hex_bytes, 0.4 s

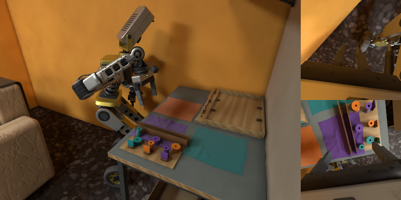R -12 369 784, 22 97 -13, -50 0 -87, 110. L -177 811 1546, -8 99 14, 11 15 -98, 30. Base. Camera 1321, 0 44 90, 100 1 0

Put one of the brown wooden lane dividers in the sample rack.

7DF7D68BE8068408035D17FB7FF802800800800BA27FA800804
